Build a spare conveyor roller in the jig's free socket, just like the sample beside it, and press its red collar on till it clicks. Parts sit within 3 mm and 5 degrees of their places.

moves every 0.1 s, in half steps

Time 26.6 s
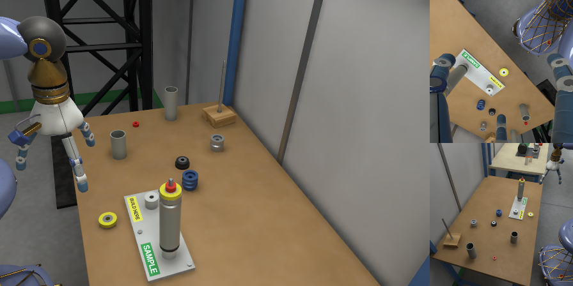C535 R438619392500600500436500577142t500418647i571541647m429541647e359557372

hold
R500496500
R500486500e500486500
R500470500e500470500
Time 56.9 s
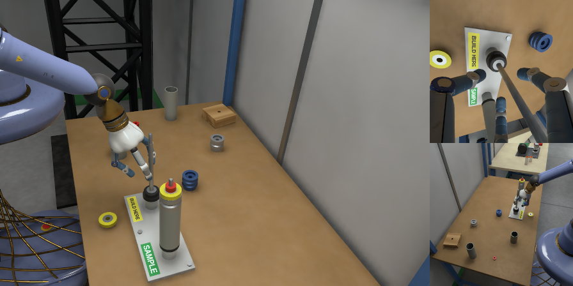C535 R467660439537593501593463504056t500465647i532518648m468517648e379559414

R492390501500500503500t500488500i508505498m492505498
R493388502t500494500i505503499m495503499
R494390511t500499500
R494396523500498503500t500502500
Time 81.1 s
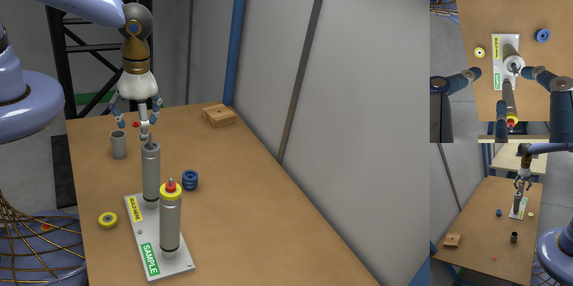C535 R464624434500600500599500487069t500458646i537521647m463521647e387537434

R434572457
R443586462
R453594470
R462598477
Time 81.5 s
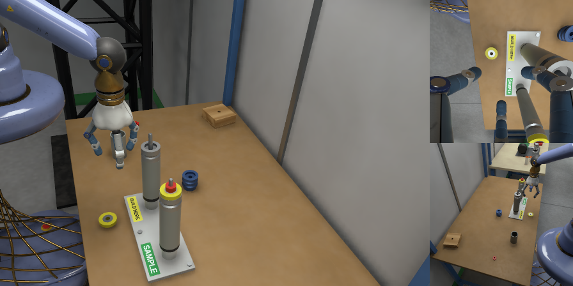C535 R452641426500600500599500488069t500457646i537521647m463521647e380540428

R471602482
R477606487
R483608489e518558465
R486608492e514572460
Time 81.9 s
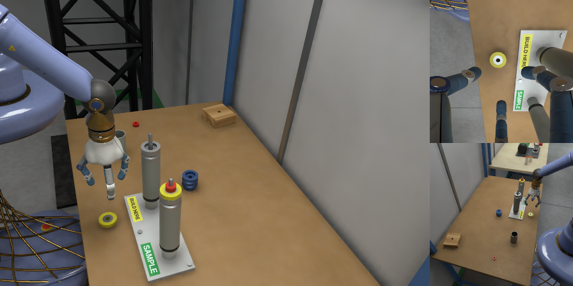C535 R447661423499600500599501488069t500457646i537521647m463521647e383550420

R492602494e508580458
R497594497e513576467
R498572499498498499500e515554481
R500546500e515530494
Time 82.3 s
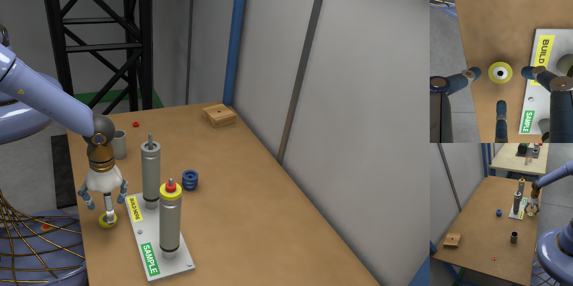C535 R445683422499600500599501489069t500457646i537521647m463521647e386566414

R500522500
hold
hold
hold
hold
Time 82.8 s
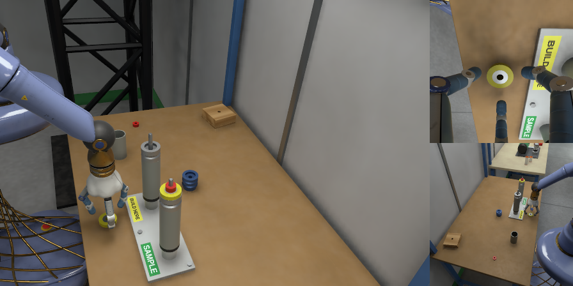C535 R445686422500600500599500489069t500457646i537521647m463521647e387567413

R497514500
R496526502
R496530502
R497526500
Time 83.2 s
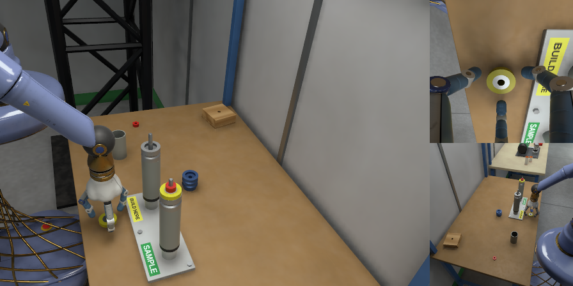C535 R445690423500600500599500489069t500457646i537521647m463521647e388570413

R500516500
hold
hold
hold
Rt500505500i495498500m504497500
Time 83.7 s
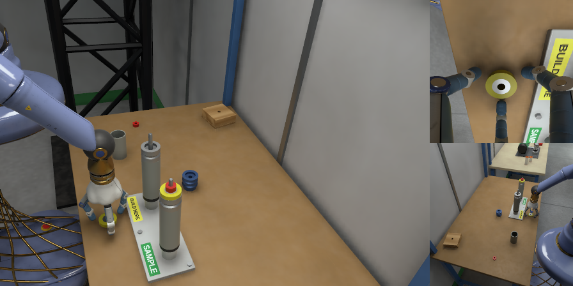C535 R444693423500600500599500489069t500457646i537521647m463521647e389572413

hold
Rt500505500i495498500m504497500
Rt500505500i495497500m504498500
Rt500505500i495497500m505498500
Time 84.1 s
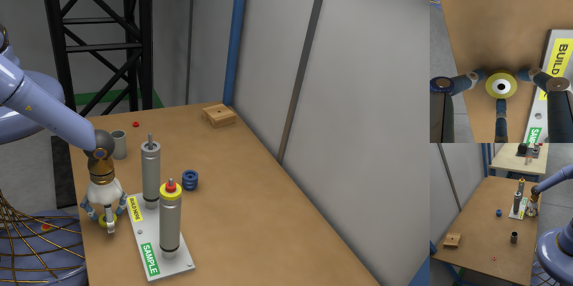C535 R444693423500600500599500489058t500464646i532519647m467518647e389572413

Rt500505500i495497500m505498500
Rt500505500i495497500m504498500
Rt500505500i495497500m504497500
Rt500505500i495497500m504497500
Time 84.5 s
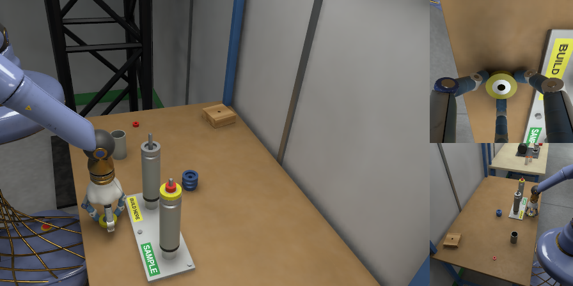C535 R444693423500600500599500489045t500470647i526515647m473516647e389572413

Rt500499500i499500500m504497500
Rt500503499i496497498m503498499
Rt500508497i490494495m509495496
R500490500t500514496i484490493m515492494
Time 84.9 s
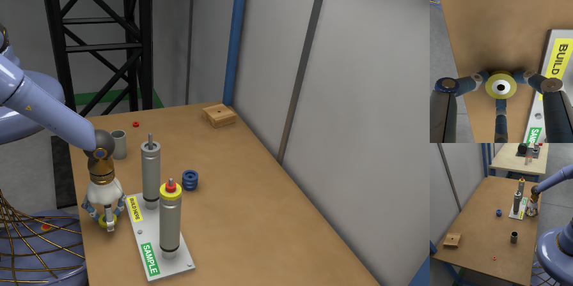C535 R444693423500600500599500489042t500471646i525514646m474514646e389572413

R500472500t500514495i483490493m516491493
R502446501
R502420504m516491493
R505402504
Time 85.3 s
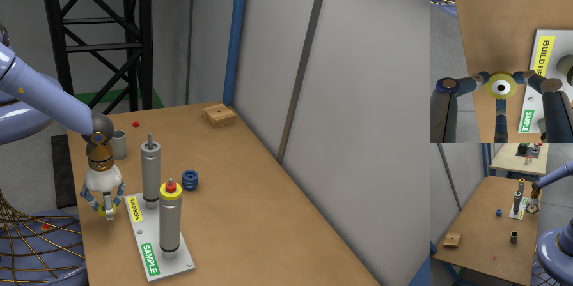C535 R445682423500600499599500489041t500472646i524514646m475514646e386564414

R508394506
R514390508502502501500
R518392512
R524392514
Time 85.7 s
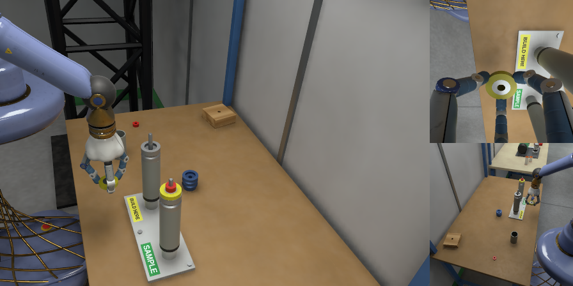C535 R448656425500600500599500488041t500472646i524514646m475514646e380552419

R531394519
R537396522
R543402527
R553406533
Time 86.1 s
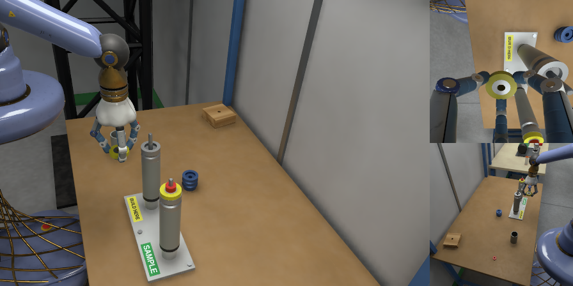C535 R456635430500600500599500488041t500472646i524514646m475514646e380543425

R562414537
R567426541500502500500
R570444543
R557472535
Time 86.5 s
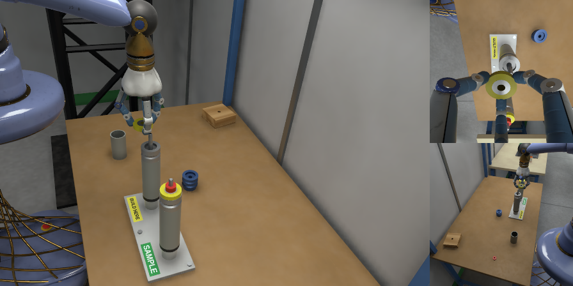C535 R470621438500600500599500487041t500472646i524514646m475514646e390542431

R532506521
R511522506501500498500
hold
hold
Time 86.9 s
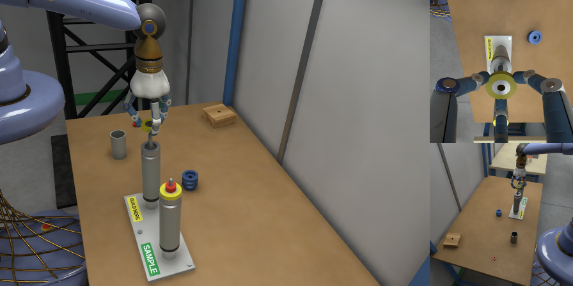C535 R473624439500600500599500487041t500472646i524514646m475514646e394544431

R500500500
hold
R500504500
R500512500497500503500
R499520502
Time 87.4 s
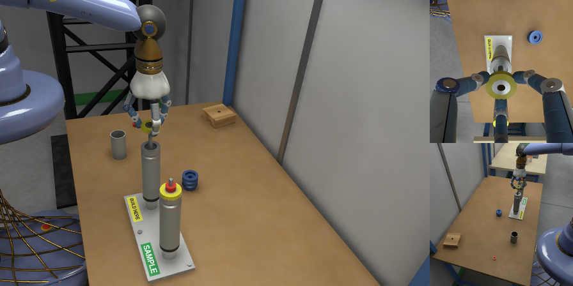C535 R473625439499600499599501487041t500472646i524514646m475514646e394544431

R499522502
R500524500i485489493
R500528500
R500528500
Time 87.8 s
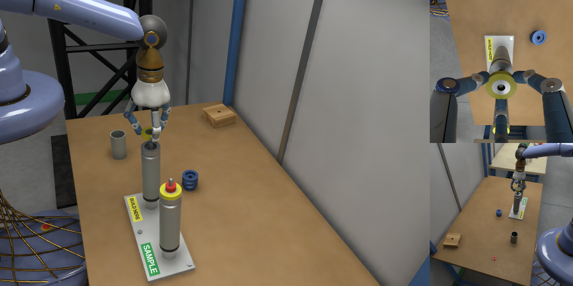C535 R473630439499600499599501487041t500472646i524514646m475515646e396546430

R500526500
R500524500
R500522500
R500520500
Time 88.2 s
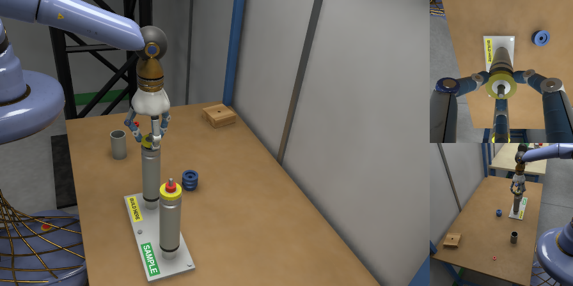C535 R473635439499600499599501487041t500472646i525513646m475515646e397548429

R500518500
R500514500
hold
Ri484491494
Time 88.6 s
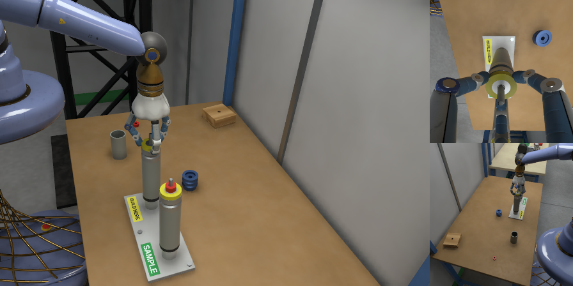C535 R473638439499600499599501487041t500472646i524514646m475515646e397549429

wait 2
Rt500507498i492495497m508495497
R500500500t500499500i500499500m500499500
R500498500i501500500m499500500
R500494500t500499500i501501500m499501500
R499480502t500499500i502501500m499501500
R499462502t500498500i502501500m498501500
